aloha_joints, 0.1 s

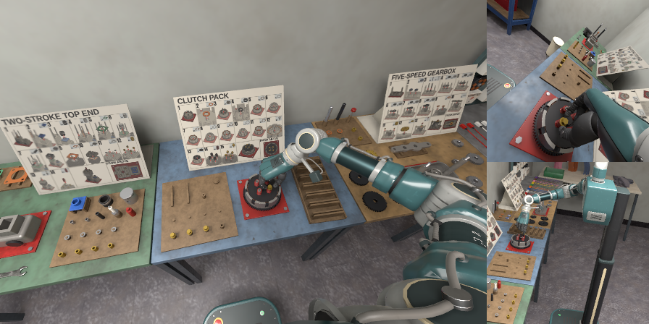R joints 40 55 -58 94 95 -62 -66, 467 -179 905, 1 -2 -100, 3 100 -1, 10, tips 15 29 125, 15 64 125, 6 43 73, -10 40 66, -21 40 59. Torso joints 815. Base. Head -11 53. Camera 126 -19 1528, 59 -11 -80, -19 -98 0
[0.696, 0.963, -1.007, 1.642, 1.666, -1.086, -1.155, 0.10, 0.015, 0.029, 0.125, 0.015, 0.064, 0.125, 0.006, 0.043, 0.073, -0.010, 0.040, 0.066, -0.021, 0.040, 0.059, 0.815, 0.000, 0.000, 0.000, -0.192, 0.924]

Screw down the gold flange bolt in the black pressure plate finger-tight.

[0.804, 0.833, -1.048, 1.466, 1.732, -1.409, -1.581, 0.10, 0.014, 0.029, 0.124, 0.015, 0.064, 0.125, 0.007, 0.043, 0.074, -0.010, 0.040, 0.066, -0.021, 0.039, 0.060, 0.815, 0.000, 0.000, 0.000, -0.193, 0.924]
